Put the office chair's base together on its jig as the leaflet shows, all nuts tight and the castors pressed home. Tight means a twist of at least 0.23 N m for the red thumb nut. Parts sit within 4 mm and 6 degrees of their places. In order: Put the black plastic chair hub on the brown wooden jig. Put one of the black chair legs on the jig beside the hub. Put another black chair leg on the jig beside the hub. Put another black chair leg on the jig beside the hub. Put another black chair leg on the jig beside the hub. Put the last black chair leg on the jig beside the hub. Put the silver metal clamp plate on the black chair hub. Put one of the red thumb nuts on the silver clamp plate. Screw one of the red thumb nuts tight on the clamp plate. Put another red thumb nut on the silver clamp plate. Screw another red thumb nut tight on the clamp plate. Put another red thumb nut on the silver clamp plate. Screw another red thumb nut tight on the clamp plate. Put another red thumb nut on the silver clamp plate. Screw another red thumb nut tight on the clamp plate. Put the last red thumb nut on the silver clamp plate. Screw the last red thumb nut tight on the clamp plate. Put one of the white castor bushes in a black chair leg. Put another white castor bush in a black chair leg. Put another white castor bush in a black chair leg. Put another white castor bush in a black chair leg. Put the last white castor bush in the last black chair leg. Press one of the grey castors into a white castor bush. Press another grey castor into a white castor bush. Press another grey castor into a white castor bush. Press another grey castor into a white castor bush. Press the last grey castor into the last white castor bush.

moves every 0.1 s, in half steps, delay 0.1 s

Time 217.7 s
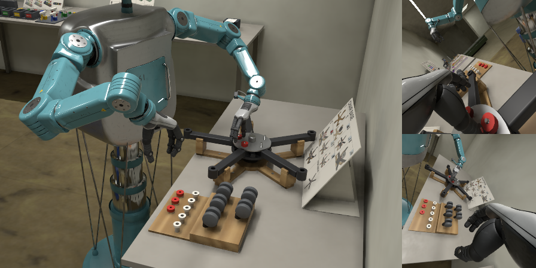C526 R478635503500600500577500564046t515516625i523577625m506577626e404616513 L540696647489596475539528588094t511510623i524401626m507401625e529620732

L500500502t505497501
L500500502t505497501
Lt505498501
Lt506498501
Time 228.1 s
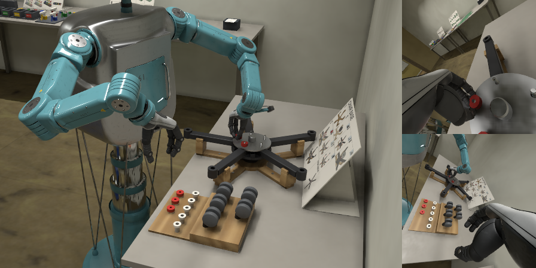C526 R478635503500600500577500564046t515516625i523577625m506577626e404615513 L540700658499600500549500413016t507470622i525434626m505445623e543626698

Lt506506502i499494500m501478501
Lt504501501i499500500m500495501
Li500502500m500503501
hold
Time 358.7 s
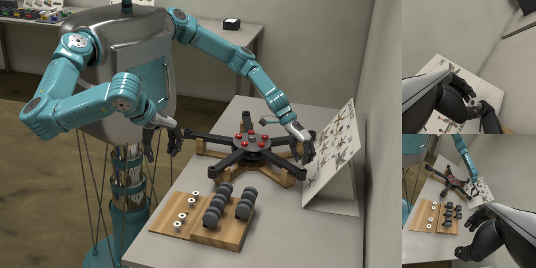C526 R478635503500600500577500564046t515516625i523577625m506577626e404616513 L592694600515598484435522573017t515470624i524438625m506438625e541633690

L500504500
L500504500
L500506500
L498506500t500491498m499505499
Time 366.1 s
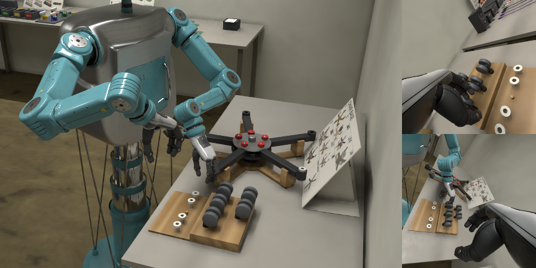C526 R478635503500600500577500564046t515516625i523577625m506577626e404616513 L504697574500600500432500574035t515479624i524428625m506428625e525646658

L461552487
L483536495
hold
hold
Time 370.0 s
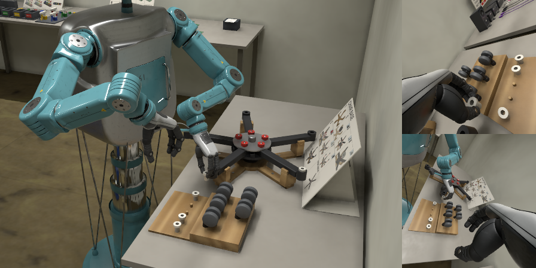C526 R478635503500600500577500564046t515516625i523577625m506577626e404616513 L512697586502600498433503574018t516470624i524438625m507438625e531646670

L597468583497500496500e540448611
L597474583497500496500e527446611
L599478583495500497500e517442609
L600484585495500497500e504442607
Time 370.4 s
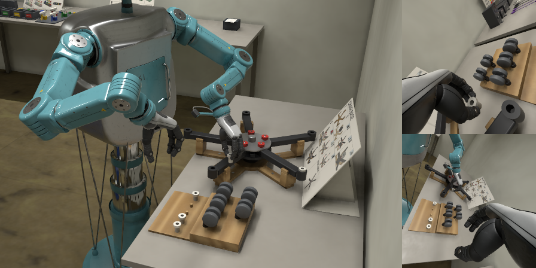C526 R478635503500600500577500564046t515516625i523577625m506577626e404616513 L533689604505600495434507574018t516470624i524438625m507438625e540635694

L600488587497500496500e495442601
L600490587497498496500e489442592
L600492587495498497500e483444581
L600494587495500497500e479448571
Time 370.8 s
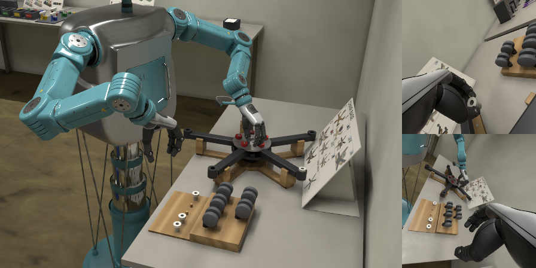C526 R478635503500600500577500564046t515516625i523577625m506577626e404616513 L554686622507599492434511574018t516470624i524438625m507438625e539623715

L602494588497500494500e480454557
L602496586497500496500
L600496585495500497500
L595498584495500497500
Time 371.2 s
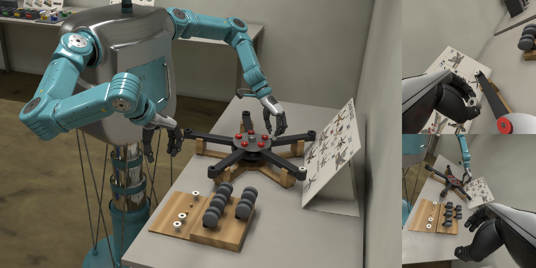C526 R478635503500600500577500564046t515516625i523577625m506577626e404616513 L575685640510599489434514574018t516470624i524438625m507438625e535613728

L591504580497500496500
L583506572497500496500
L566504557e507480495
L553504545500498498500
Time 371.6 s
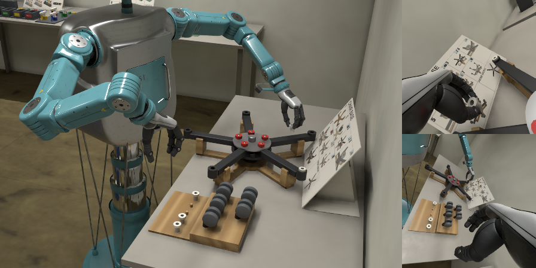C526 R478635503500600500577500564046t515516625i523577625m506577626e404616513 L595686657512598486434518573018t516470624i524438625m507438625e534608730

L548504540499498496500
L549510542t500495499i500501500m499503499
L558514550498502498500t500494499
L561520553498502498500t500493499i500502499m499504499
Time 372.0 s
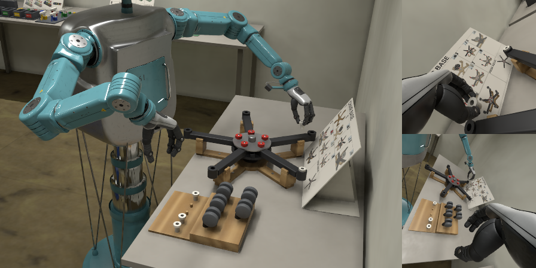C526 R478635503500600500577500564046t515516625i523577625m506577626e404616513 L606687666514598486434520572018t516471624i524438625m506438625e535608729

L549530545t500492498i500503499
L534536530500500498500m500505498
L517526515t500491498i499504499m500506498
Lt500492498
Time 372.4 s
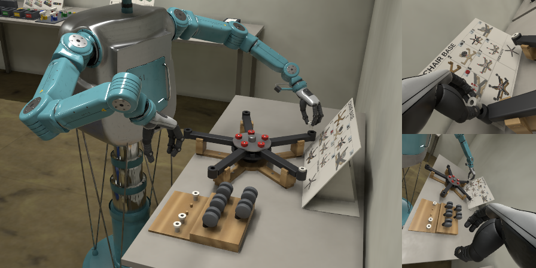C526 R478635503500600500577500564046t515516625i523577625m506577626e404616513 L616693675514598484435521573017t516470624i524438625m506437626e536618724

L500500500
hold
hold
hold
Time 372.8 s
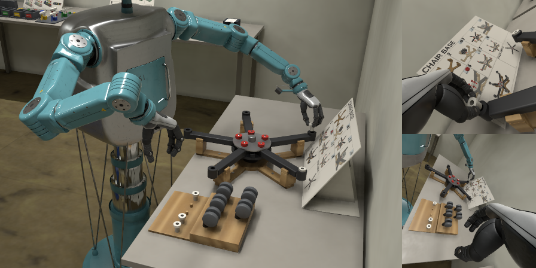C526 R478635503500600500577500564046t515516625i523577625m506577626e404616513 L617694676514598484435521573017t516470624i524438625m506438626e536620723

hold
L500504500499500496500
L500508498500498492500
L500508498
L500504500
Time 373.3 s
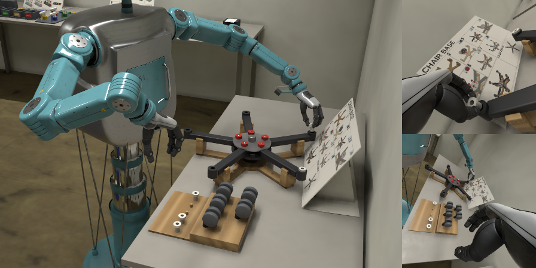C526 R478635503500600500577500564046t515516625i523577625m506577626e404616513 L617695676517597485435523572017t516470624i524438625m506438626e536620723

L498506500
L498506500
L498504500
L498504500
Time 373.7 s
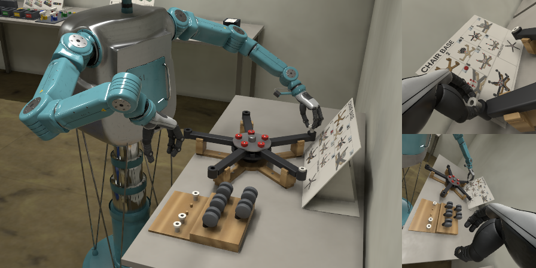C526 R478635503500600500577500564046t515516625i523577625m506577626e404616513 L617696676518597485435523572015t516469624i523439625m506439625e535621723

L500504500i500503499
L500506500t500494498
hold
hold
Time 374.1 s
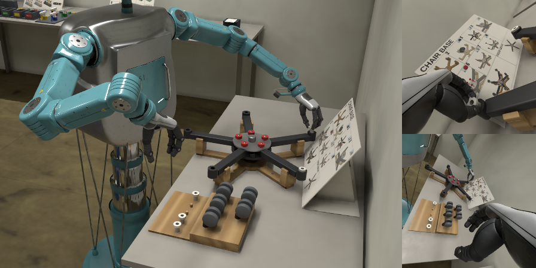C526 R478635503500600500577500564046t515516625i523577625m506577626e404616513 L617697676518597485435523572013t515468624i524439625m506440625e535622723

hold
hold
hold
hold
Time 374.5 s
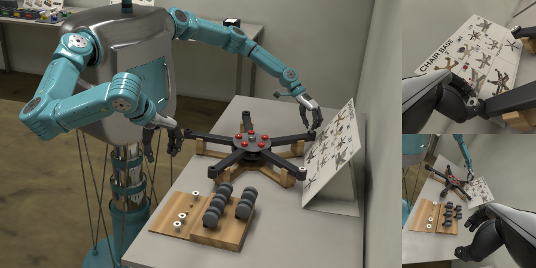C526 R478635503500600500577500564046t515516625i523577625m506577626e404616513 L617697676518597485435523572016t515469624i524439625m505439625e535622723

hold
L500502498503500506500
L502502498508500511500
L504504497509500515500
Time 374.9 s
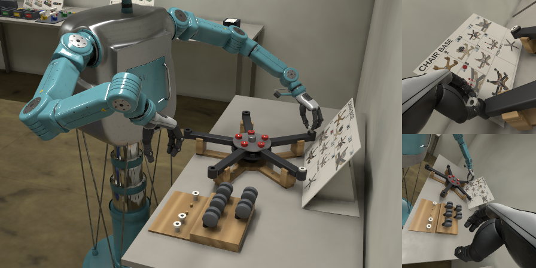C526 R478635503500600500577500564046t515516625i523577625m506577626e404616513 L617697675516598486434521572016t515469624i524438625m505438625e536621722

L506506497509500515500t501495499i499503499m501504499
L505510495511500514500
L505510495510500512500t501494499i498504499
L504510497509500513500t501492498m500505498
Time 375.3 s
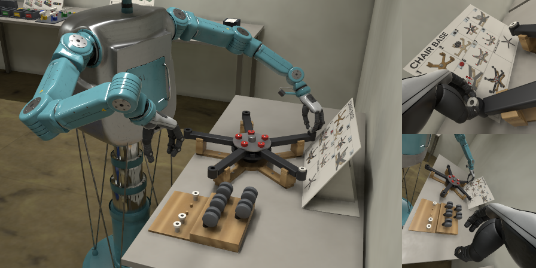C526 R478635503500600500577500564046t515516625i523577625m506577626e404616513 L618698675506600493433509574017t515470624i524438625m506438626e539620717

L502510498506500511500t501491498i499505499
hold
L500504500502500502500t501494499i499504499m500504499
Lt500498500i499501500m500501500
